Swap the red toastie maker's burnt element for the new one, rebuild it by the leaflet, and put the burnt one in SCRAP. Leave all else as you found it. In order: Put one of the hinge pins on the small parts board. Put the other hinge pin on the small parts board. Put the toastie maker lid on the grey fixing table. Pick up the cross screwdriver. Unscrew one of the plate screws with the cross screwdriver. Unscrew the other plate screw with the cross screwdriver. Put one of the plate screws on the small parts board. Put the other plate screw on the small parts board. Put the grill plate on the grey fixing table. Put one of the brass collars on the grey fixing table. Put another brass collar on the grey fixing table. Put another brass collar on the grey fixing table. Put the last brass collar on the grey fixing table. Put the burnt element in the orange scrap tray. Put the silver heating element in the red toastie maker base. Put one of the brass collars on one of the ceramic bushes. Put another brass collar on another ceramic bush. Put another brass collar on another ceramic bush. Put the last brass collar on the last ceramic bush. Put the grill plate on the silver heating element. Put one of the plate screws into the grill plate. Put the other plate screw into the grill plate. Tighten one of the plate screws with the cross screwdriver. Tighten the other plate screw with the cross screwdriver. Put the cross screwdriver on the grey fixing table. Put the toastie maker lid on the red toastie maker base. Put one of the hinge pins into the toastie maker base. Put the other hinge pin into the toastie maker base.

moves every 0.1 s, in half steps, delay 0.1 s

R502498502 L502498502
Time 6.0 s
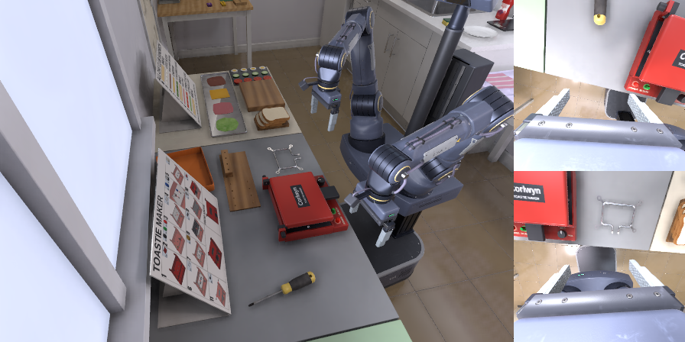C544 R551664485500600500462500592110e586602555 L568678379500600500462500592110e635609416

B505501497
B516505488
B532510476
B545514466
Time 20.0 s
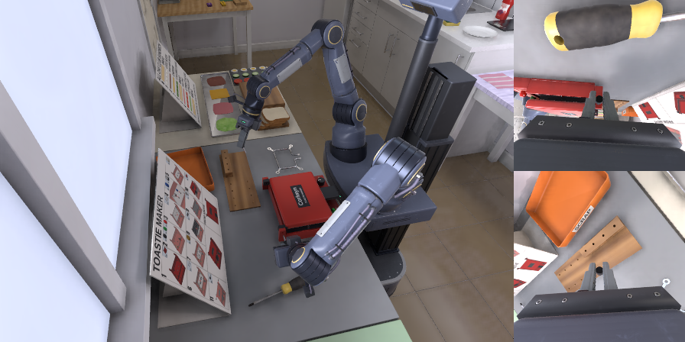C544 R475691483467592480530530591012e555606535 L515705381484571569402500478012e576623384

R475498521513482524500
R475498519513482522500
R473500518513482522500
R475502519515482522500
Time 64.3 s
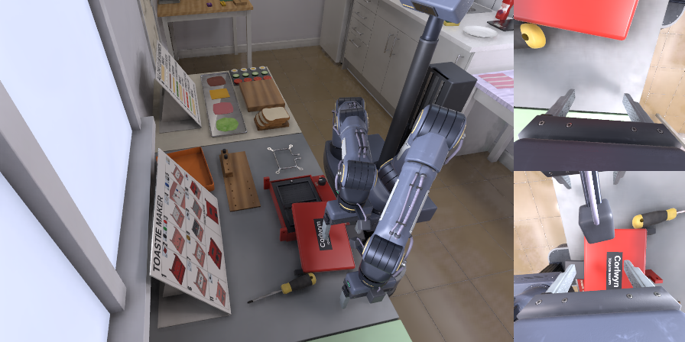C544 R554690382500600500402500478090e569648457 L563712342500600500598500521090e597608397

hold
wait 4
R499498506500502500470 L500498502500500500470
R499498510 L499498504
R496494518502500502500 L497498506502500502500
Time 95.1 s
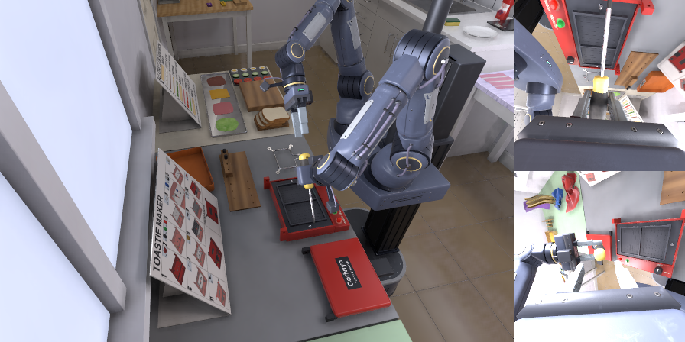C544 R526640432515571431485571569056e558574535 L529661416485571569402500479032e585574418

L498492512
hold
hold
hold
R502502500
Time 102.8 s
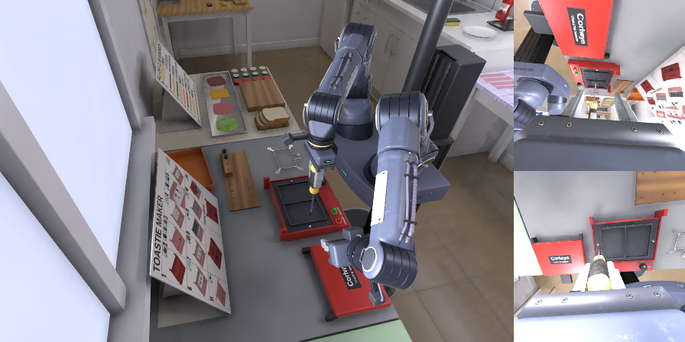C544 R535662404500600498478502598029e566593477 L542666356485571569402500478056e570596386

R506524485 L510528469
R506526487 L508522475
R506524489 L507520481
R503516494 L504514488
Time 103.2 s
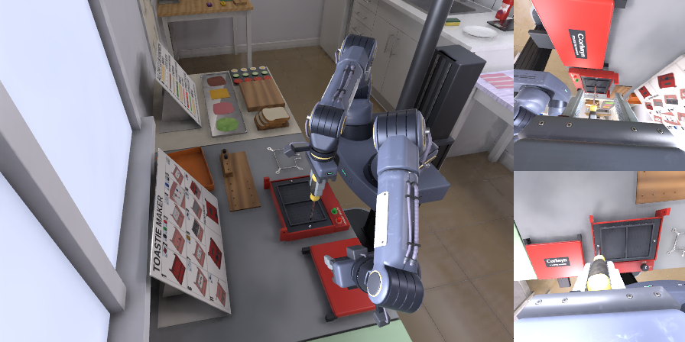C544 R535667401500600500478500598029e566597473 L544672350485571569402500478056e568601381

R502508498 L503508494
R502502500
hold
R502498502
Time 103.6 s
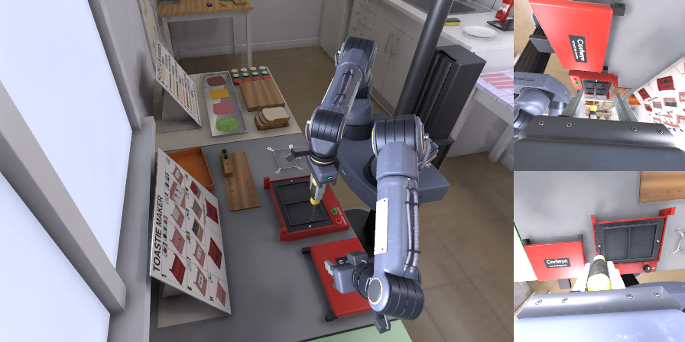C544 R536668400500600500478500598029e566598472 L544673349485571569402500478056e568603380

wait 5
R502500502
R500502502
R500504502
R499502504
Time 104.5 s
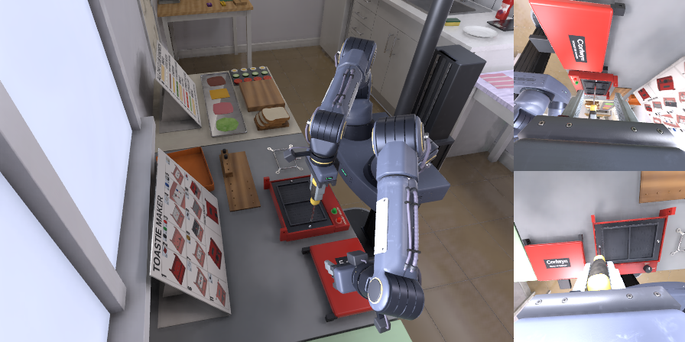C544 R535669400500600500478500598029e565598472 L544673349485571569402500478056e568603380

R502502502
hold
R502498502
hold
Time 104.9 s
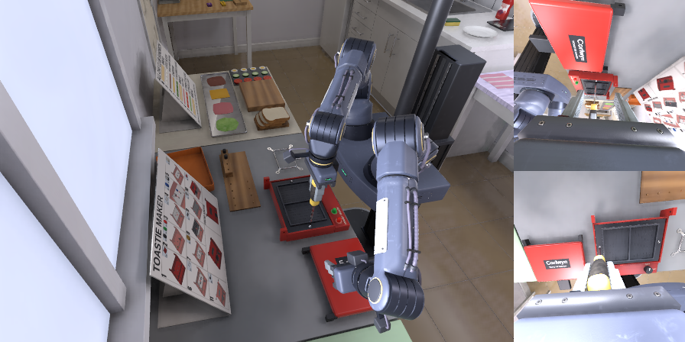C544 R535669400500600500478500598029e565599472 L544673349485571569402500478056e568603380

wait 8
R502496502
hold
hold
R501498504
hold
hold
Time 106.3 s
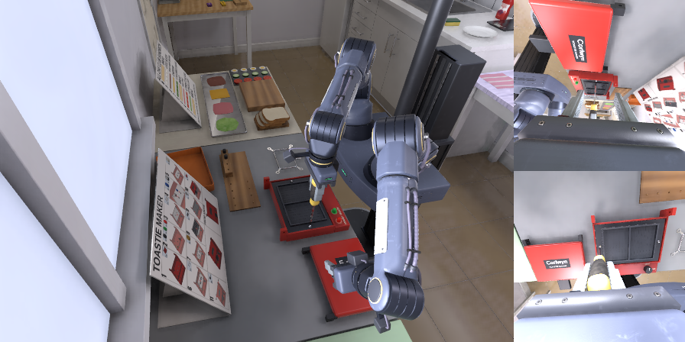C544 R535669400500600500478500598029e565598472 L544673349485571569402500478056e568603380

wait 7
R502500502
hold
R502502502
R502502502
R502502502
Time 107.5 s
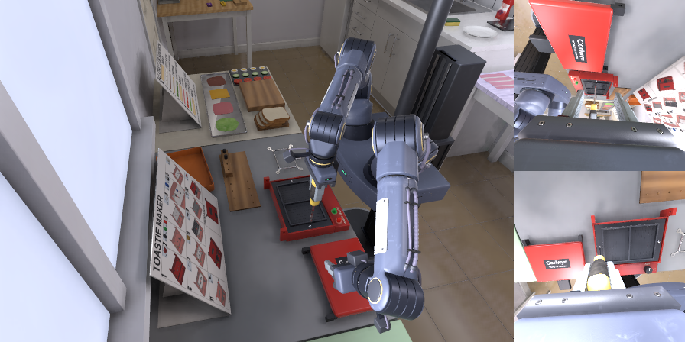C544 R535670400500600500478500598029e565599472 L544673349485571569402500478056e568603380

R501502504
R501502504
R502502502
R502502502
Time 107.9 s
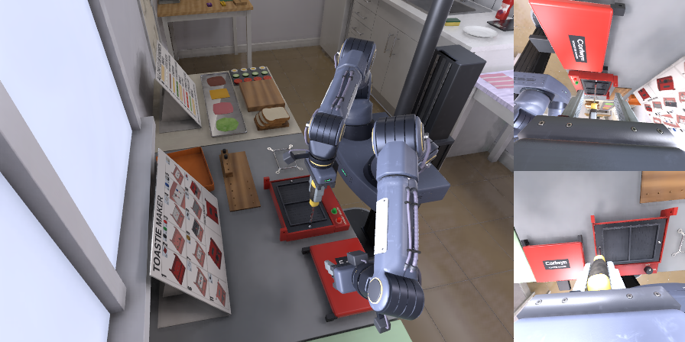C544 R535670400500600500478500598029e565599472 L544673349485571569402500478056e568603380

R502502502
R501502504
R502502502
R502502502
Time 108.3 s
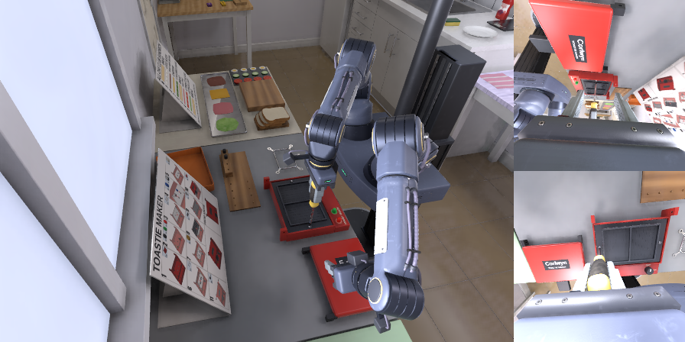C544 R535671400500600500478500598029e565599471 L544673349485571569402500478056e568603380

R502502502
R502502502
R502504502
hold
R502502502
hold
R502498502
hold
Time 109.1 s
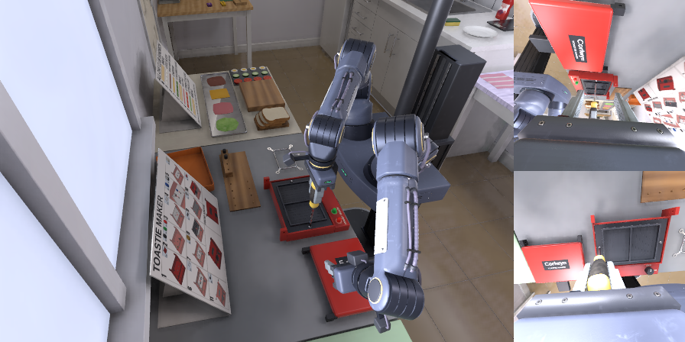C544 R535672400500600500478500598029e565599471 L544673349485571569402500478056e568603380

hold
hold
hold
hold
R502500502
R502502502
R502504502
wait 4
R504502503
hold
R502502502
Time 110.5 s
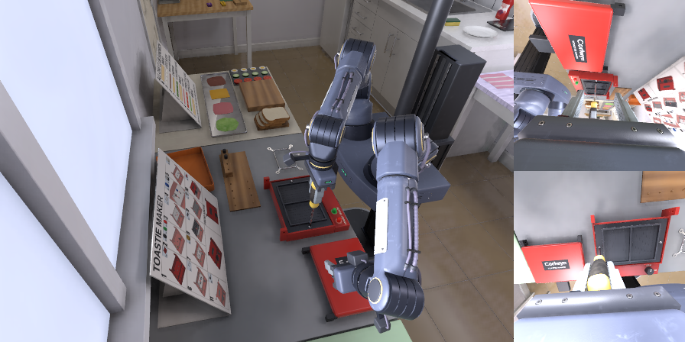C544 R535672400500600500478500598029e566599471 L544673349485571569402500478056e568603380

hold
hold
R500504502
R500502502
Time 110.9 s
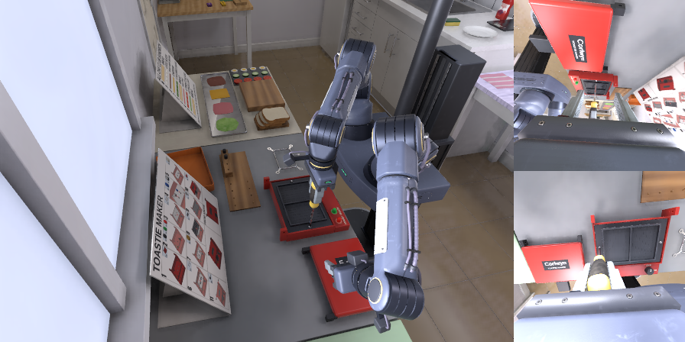C544 R535672400500600500478500598029e565599471 L544673349485571569402500478056e568603380

hold
hold
hold
hold
R502502502
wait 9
R501504504
hold
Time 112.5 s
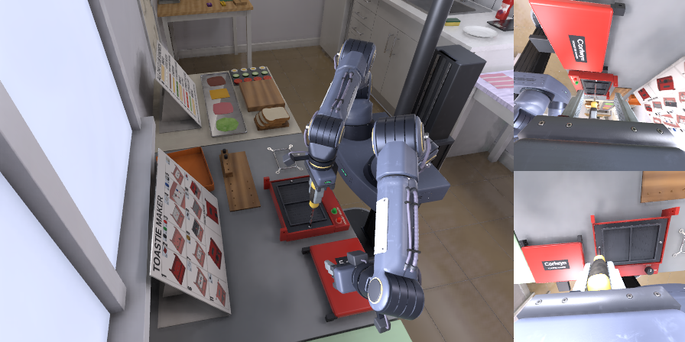C544 R535672400500600500478500598029e565599471 L544673349485571569402500478056e568603380

R501502504
hold
hold
R502502502
hold
hold
R502504502
hold
R502502502
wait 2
R502496502
hold
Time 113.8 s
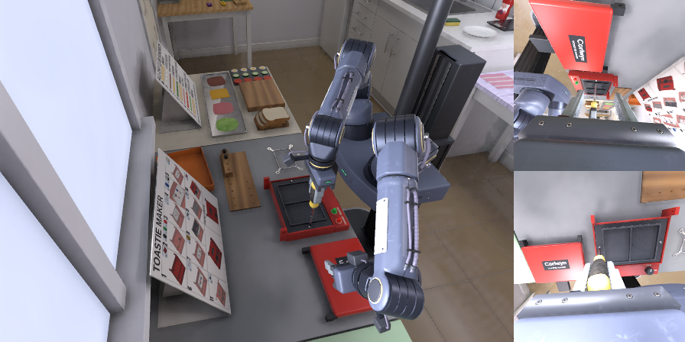C544 R535672400500600500478500598029e565599471 L544673349485571569402500478056e568603380

R503494505498500502500
R505492505
R505492507498500502500
hold
hold
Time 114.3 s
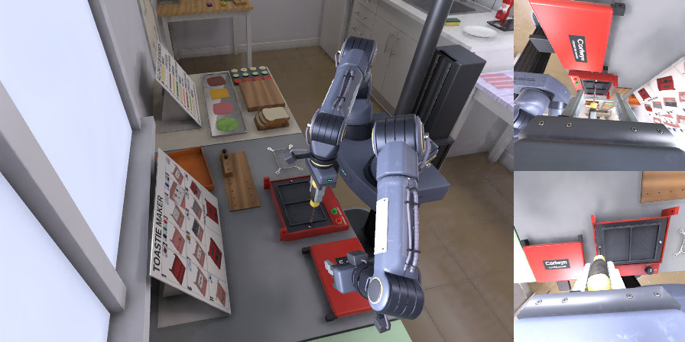C544 R536671400499600499478501598029e566597473 L544673349485571569402500478056e568603380

hold
hold
R502498502
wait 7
R500498502
hold
hold
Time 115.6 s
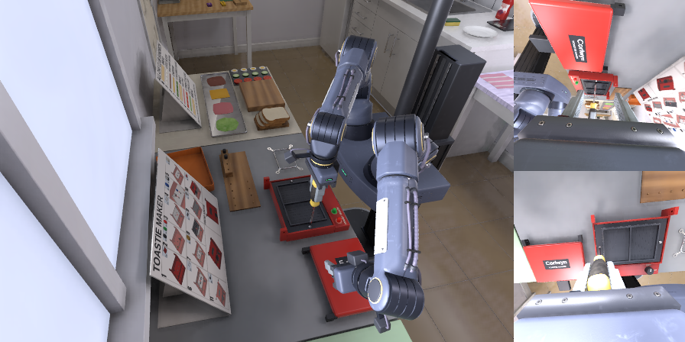C544 R535671400499600499478501598029e566598472 L544673349485571569402500478056e568603380

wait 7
R503498505
hold
hold
hold
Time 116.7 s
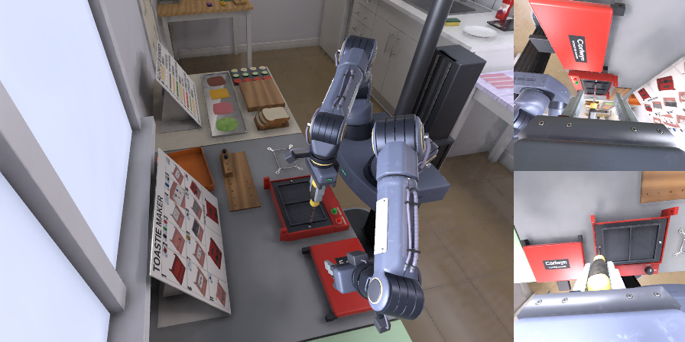C544 R536671400499600499478501598029e566597473 L544673349485571569402500478056e568603380

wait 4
R500502502
R500504502
R502504502
R502504502
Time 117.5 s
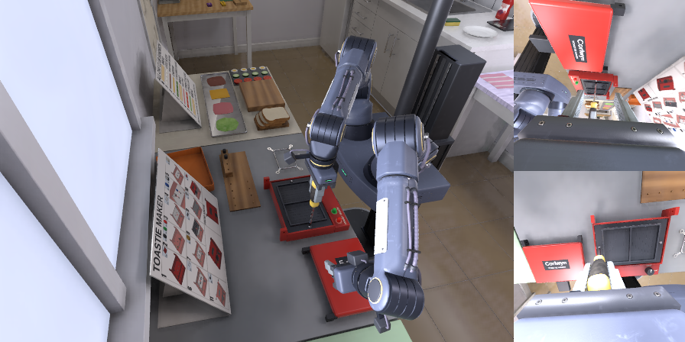C544 R535672400499600499478501598029e566598472 L544673349485571569402500478056e568603380

R502504502
R502506502
hold
R502498502
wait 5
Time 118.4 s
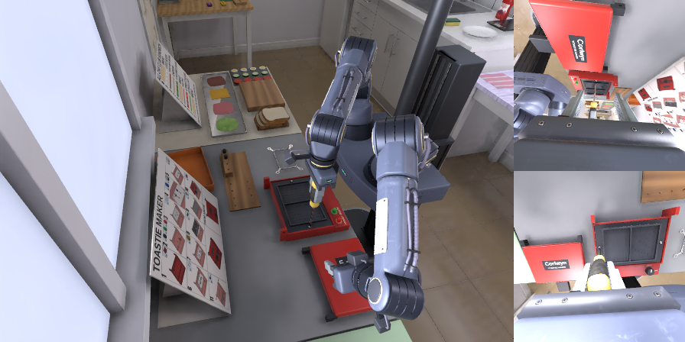C544 R535672400499600499478501598029e566598472 L544673349485571569402500478056e568603380

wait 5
R501500504
R501502504
R502504502
R502504502500496500500
R502504502500490500500
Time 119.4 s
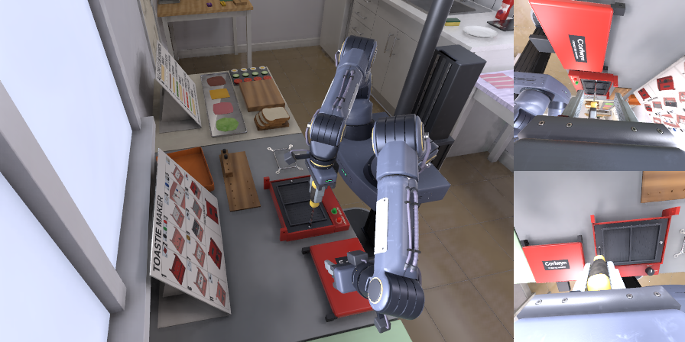C544 R535672400499600499477501597029e566598472 L544673349485571569402500478056e568603380

R502504502500484500500
R502504502500484500500
R502502502500486500500
R502502502500490500500
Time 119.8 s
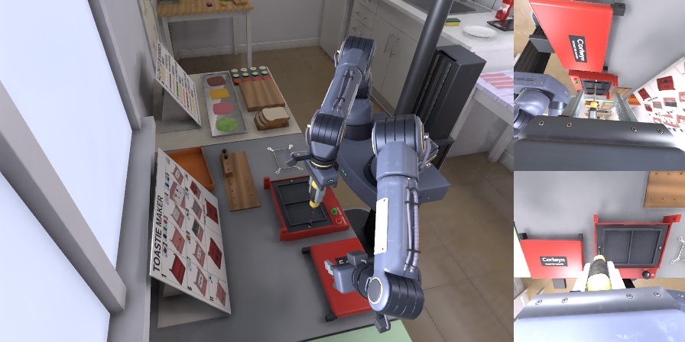C544 R535672400499600499468501595029e565598473 L544673349485571569402500478056e568603380

R502502502500492500500
R502502502500494500500
R502502502500494500500
R502502502500494500500
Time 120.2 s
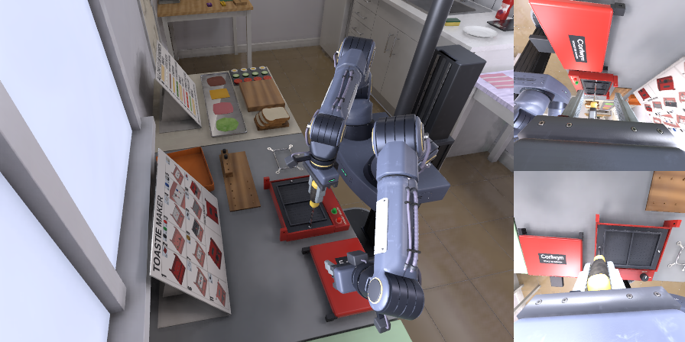C544 R535672400499600499463500593029e565598473 L544673349485571569402500478056e568603380

R502504502500494500500
R502502502500494500500
R502502502500494500500
R502502502500494500500
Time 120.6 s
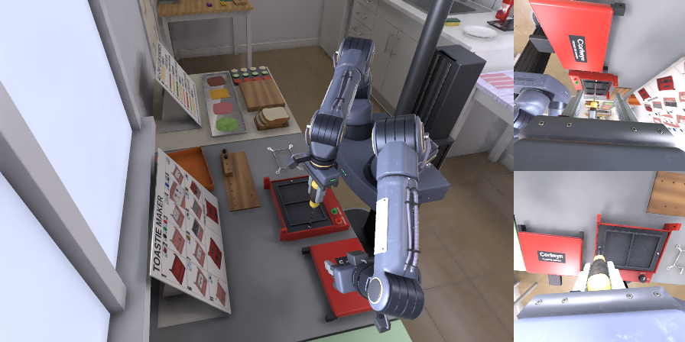C544 R535672400499600499459500591029e564598473 L544673349485571569402500478056e568603380

R502502502500494500500
R502502502500494500500
R502502502500492500500
R501502504498486500500
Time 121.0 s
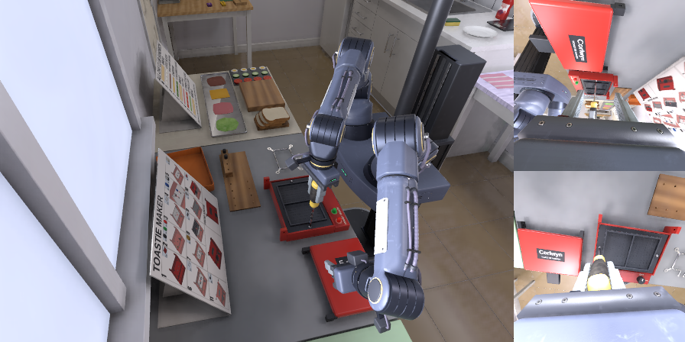C544 R535672400500600499455500589029e564598473 L544673349485571569402500478056e568603380

R501502504498484500500
R502502502500482500500
R502502502500482500500
R502502502500482500500
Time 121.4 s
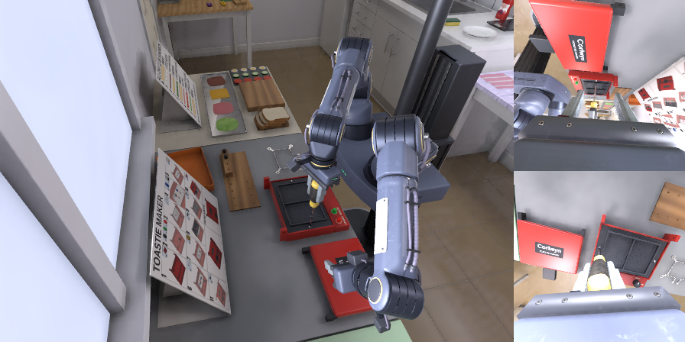C544 R535672400500600499445501583029e563598473 L544673349485571569402500478056e568603380

R502504502500484500500
R504502503500484502500
R504502503500482502500
R502502502500482500500
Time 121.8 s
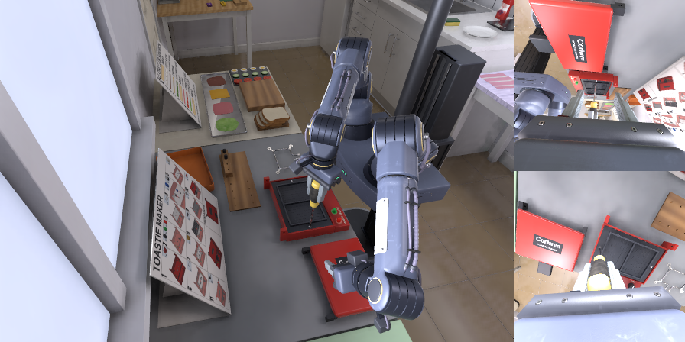C544 R536672400499600499435500576029e563598473 L544673349485571569402500478056e568603380

R502504502500482500500
R502502502500482500500
R502502502500482500500
R502502502500484500500
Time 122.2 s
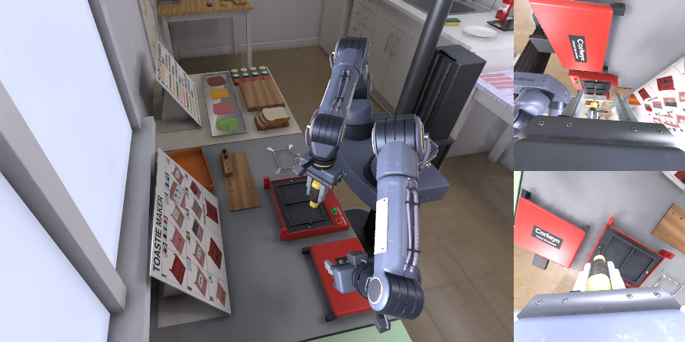C544 R536672400500600499426500567029e562598474 L544673349485571569402500478056e568603380

R502502502500484500500
R502502502500482500500
R502502502500482500500
R501502504498482500500
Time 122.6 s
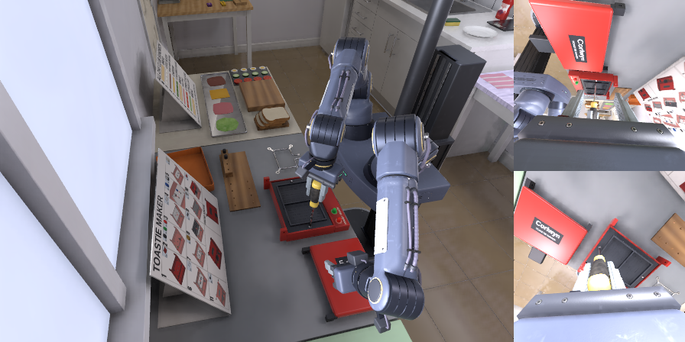C544 R536672400500600499419500558029e561598474 L544673349485571569402500478056e568603380

R501502504498482500500
R502504502500482500500
R502502502500482500500
R502502502500482500500
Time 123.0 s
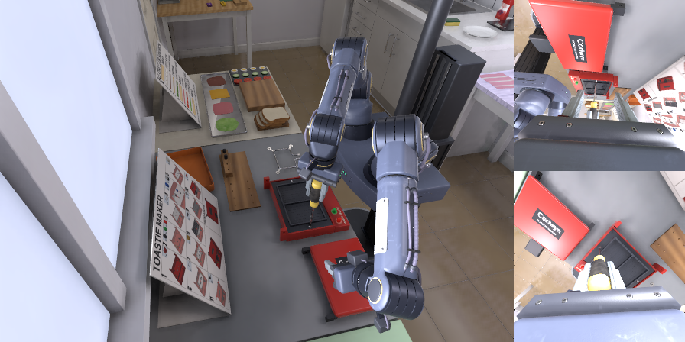C544 R536672401500600499412500548029e560598474 L544673349485571569402500478056e568603380

R502504502500484500500
R502502502500484500500
R502502502500482500500
R502502502500482500500
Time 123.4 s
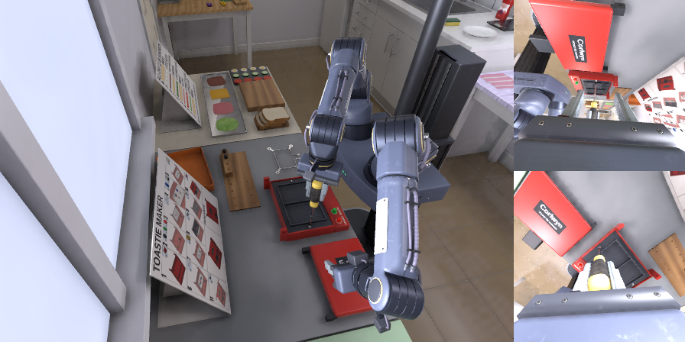C544 R536672401500600499407501537029e559598474 L544673349485571569402500478056e568603380

R502502502500482500500
R502502502500482500500
R502502502500482500500
R502502502500484500500
